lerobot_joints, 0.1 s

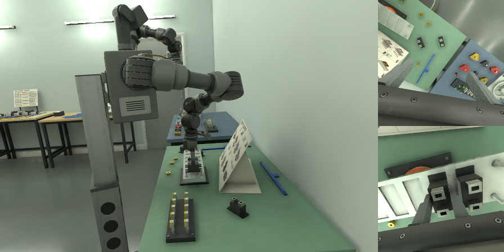R joints 81 -1 -120 117 -67 -21 -134, 317 -48 115, 0 0 -100, -34 -94 0, 35. L joints -13 141 21 120 -60 42 147, 402 400 521, 0 0 -100, 0 100 0, 110. Torso joints 880. Base. Camera -49 -1048 552, 33 92 -23, 94 -35 -6
{"right_j1.pos": 81.0, "right_j2.pos": -1.3, "right_j3.pos": -119.8, "right_j4.pos": 117.2, "right_j5.pos": -67.2, "right_j6.pos": -21.1, "right_j7.pos": -133.6, "right_grip.pos": 32, "left_j1.pos": -12.9, "left_j2.pos": 141.4, "left_j3.pos": 20.9, "left_j4.pos": 120.0, "left_j5.pos": -60.1, "left_j6.pos": 41.6, "left_j7.pos": 147.5, "left_grip.pos": 100, "t1.pos": 880.2, "forward.pos": 0.0, "left.pos": 0.0, "turn_left.pos": 0.0}

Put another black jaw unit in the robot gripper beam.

{"right_j1.pos": 80.9, "right_j2.pos": -1.3, "right_j3.pos": -119.7, "right_j4.pos": 117.0, "right_j5.pos": -67.2, "right_j6.pos": -21.0, "right_j7.pos": -133.8, "right_grip.pos": 45, "left_j1.pos": -12.9, "left_j2.pos": 141.4, "left_j3.pos": 20.9, "left_j4.pos": 120.0, "left_j5.pos": -60.1, "left_j6.pos": 41.6, "left_j7.pos": 147.5, "left_grip.pos": 100, "t1.pos": 880.3, "forward.pos": 0.0, "left.pos": 0.0, "turn_left.pos": 0.0}
